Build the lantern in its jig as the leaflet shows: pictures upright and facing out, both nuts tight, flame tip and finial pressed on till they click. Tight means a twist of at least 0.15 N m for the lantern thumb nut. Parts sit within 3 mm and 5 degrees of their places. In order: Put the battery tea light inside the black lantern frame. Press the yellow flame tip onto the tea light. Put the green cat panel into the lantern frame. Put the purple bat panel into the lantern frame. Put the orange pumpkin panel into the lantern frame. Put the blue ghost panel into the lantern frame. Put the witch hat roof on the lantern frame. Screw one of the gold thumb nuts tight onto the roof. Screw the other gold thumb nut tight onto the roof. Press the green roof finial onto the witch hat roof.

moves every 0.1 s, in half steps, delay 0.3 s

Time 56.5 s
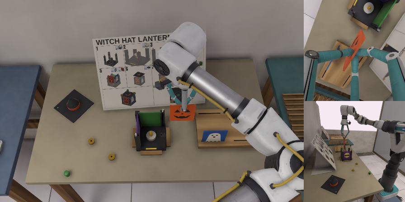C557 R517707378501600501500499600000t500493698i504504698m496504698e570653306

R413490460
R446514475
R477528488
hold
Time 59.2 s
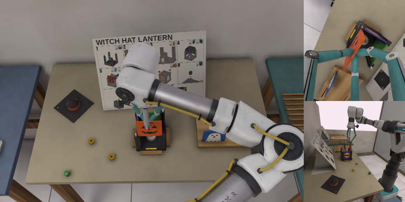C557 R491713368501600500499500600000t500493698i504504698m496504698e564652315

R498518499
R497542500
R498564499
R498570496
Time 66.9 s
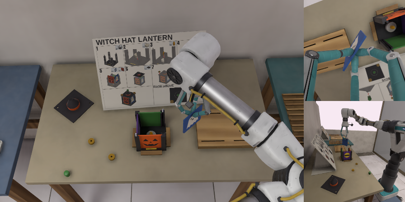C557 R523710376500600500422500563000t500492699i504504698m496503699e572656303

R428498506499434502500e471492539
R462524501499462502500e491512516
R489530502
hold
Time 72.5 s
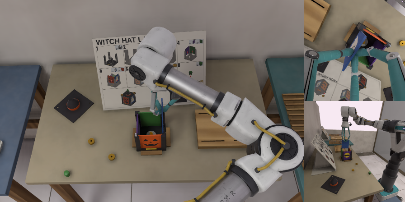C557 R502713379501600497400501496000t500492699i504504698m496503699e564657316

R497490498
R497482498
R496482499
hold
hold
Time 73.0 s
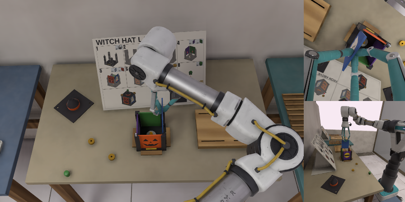C557 R502712379501600497400501496000t500492699i504504698m496503699e563656316

hold
R500496497498498499500
hold
R500498497
hold
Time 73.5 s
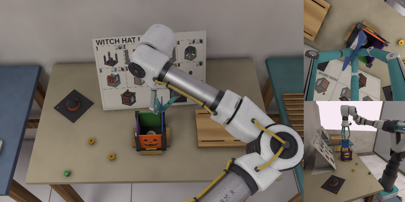C557 R502711379501600497400501496000t500492699i504504698m496503699e563656317

hold
hold
hold
R498496496502498501500
R498498496
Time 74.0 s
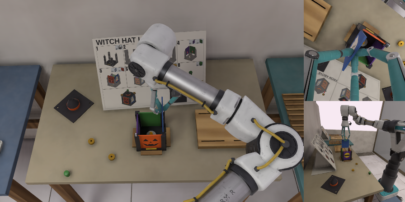C557 R502711379502600496400501495000t500492699i504504698m496503699e563656317

R498502496
R497508500
R497510500
R496510499
R497510498
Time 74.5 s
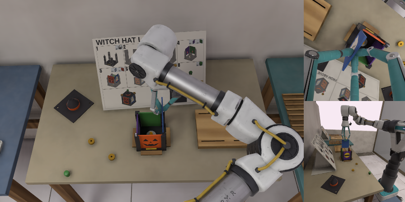C557 R502711379501600497400501494000t500492699i504504698m496503699e563656316

R498510496
hold
hold
hold
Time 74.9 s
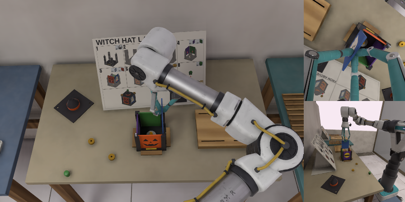C557 R502714379501600497400501494000t500492699i504504698m496503699e563657317

R496518499
R496540499
R498560499
R501566498
R501572498
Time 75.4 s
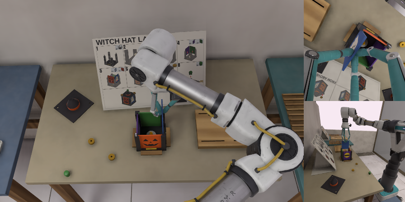C557 R502715379501600497400501494000t500492699i504504698m496503699e564658316

R501572498e506526492
R500562497e506520492
R500548497
R498528499503500500500
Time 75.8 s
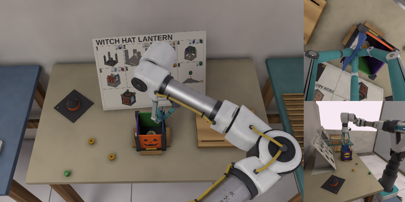C557 R502729379501600496400501494000t500492699i504504698m496503699e565664316

Rt501520492m520481488
hold
hold
hold
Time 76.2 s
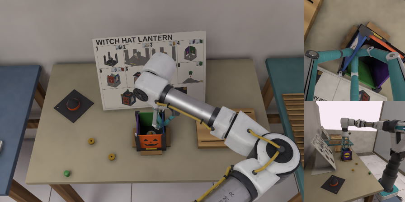C557 R503737379501600497400501494000t500492699i504504698m496503699e565666315

hold
Rt500510496i489493495m510490495
Rt500499500i500500501m501500500
R498496499i501500500m499500500
Rt500499500i501501500m499501500
Rt500499500i501500499m498500500
Rt500498500i502501500m498501500
Rt500491500i509504500m490505500
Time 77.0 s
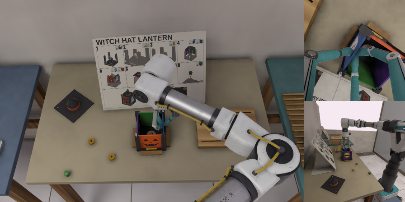C557 R503737379501600497400501494004t500490699i505505699m494505699e565666315

Ri511504501m489505500
Rt500495500i508503501m492503500
Rm498501500
hold
R497496498
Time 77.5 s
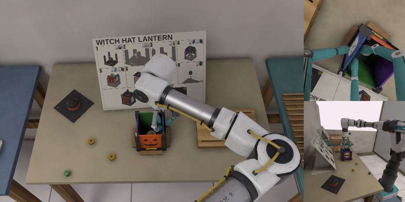C557 R503737379501600498400501494023t500481699i515509699m485509699e565666315

R497482498
R498458499
R485440504500498500500
R458434513500496500500
R427450528500494500500
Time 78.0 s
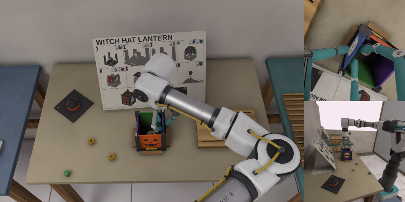C557 R503735379501600498400501494024t500482699i516510699m484510699e565665315

R402476542500490500500e437490571
R387496548500488500500e422494579
R377506551502488501500e415498577
R374508548502488501500
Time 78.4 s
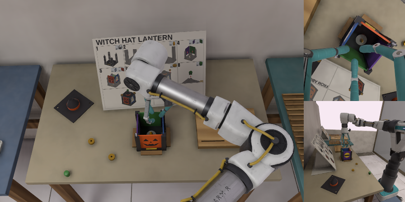C557 R495726383501600498400501491024t500482699i516510699m484510699e561663320

R375512547502488501500
R374512548503488500500
R371510549504488501500
R371510549503488502500e385504554
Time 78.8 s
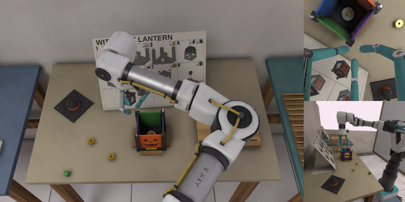C557 R470728394501600497401500483024t500482699i516510699m484510699e540662338

R375510547503490502500e388502544
R378512544502490501500e383504537
R380512540503488500500e380506530
R380512540504488501500e378508524
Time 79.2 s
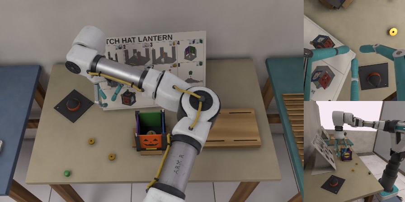C557 R450730402501600498403500476024t500482699i516510699m484510699e525663347

R383510540504488501500e374506516
R387512541503488502500e370508508
R391522539503488502500e364512501
R411536533
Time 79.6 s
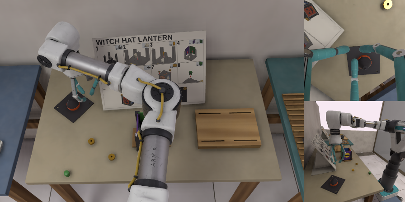C557 R428732411501600499405500470024t500482699i516510699m484510699e502663353

R440546520503494500500
R471540509
R490522503
hold
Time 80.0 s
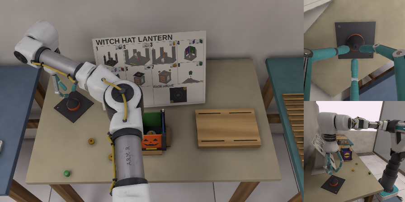C557 R409739418500600499407500463024t500482699i516510699m484510699e474666354

hold
hold
R504514491t500496500i503501500m497501500
R510532487t500491500i508504500m492504500
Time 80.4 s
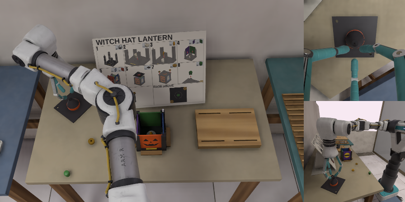C557 R408742419500600500407500463024t500482699i516510699m484510699e473668353

R511550486t500486500i512507500m487507500
R508554489502500501500t500484500i515509500m485509500
R504554491t500487500i512507500m488507500
R502548494
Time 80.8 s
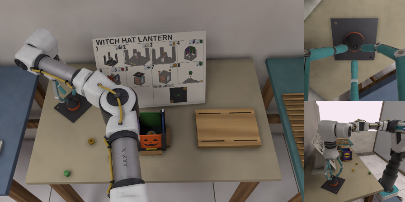C557 R409747418500600500407500463041t500473699i523513700m477513699e476671354

R501542496
R498534496
R498522496e491508498
hold
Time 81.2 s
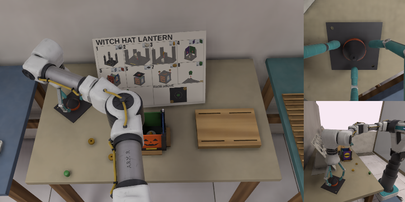C557 R410756417500600500407500463067t500460699i535520699m465520699e477677353

R498498499500500500500
R500498497
hold
hold
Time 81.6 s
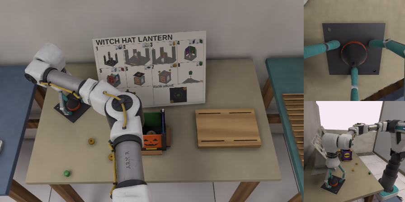C557 R410759417500600500407500463067t500460699i535520699m465520699e477677353

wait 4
Rt500505500i495497500m505497500
Rt500511500i490494500m510494500
R500498497t500503500i496498499m504497499
Rt500510498i487492497m513492497
Rt500517495i478487493m522487493
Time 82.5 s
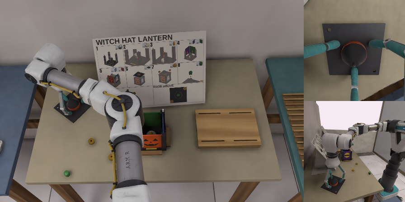C557 R410759417500600500407500463062t500463699i533519700m467519699e477677353

Rt500524494i472484491m528484491
hold
Rt500521495
R498488496m526484491
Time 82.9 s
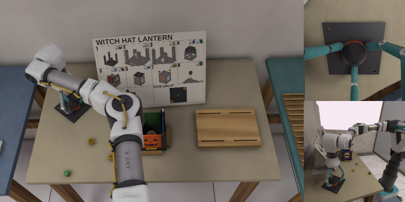C557 R410759417500600500407500463046t500470698i525515698m475515698e477677353

R498470496
R504442495500498500500i474484491
R514412491500496500500
R536398482500492500500
R560398470500486500500e582448506
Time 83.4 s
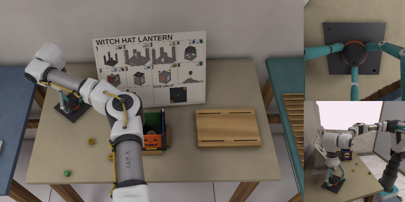C557 R410758416500600500407500463046t500470698i525515698m475515698e478677353

R583412459500482500500e607454500
R599426451498478499500e618462493
R607442447498476499500e622474484
R608456446498474499500
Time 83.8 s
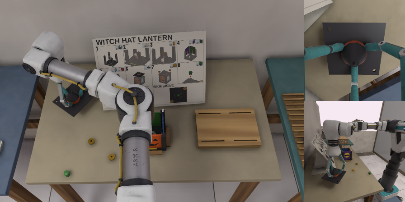C557 R418740413499600501410500457046t500470698i525515698m475515698e493666354

R607466443498474499500
R610470442498472499500
R612470444498472499500
R611470445498474499500e606490452
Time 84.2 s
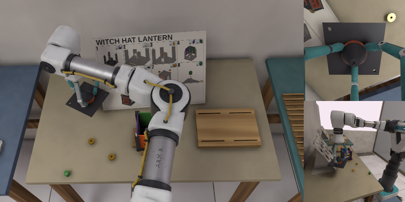C557 R437730404499600501417500444045t500470698i525515698m475515698e516662350

R609472447498474499500e599488447
R609474451498474499500e596490442
R612474454498472499500e593494435
R615474456498472499500e589498431
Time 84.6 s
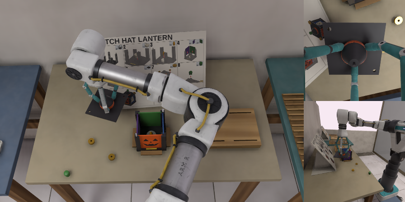C557 R455725395499600501427500432045t500470698i525515698m475515698e532662343

R613478455498474499500e584500428
R604486450498476499500e578502426
R578502458498480499500
R545520473
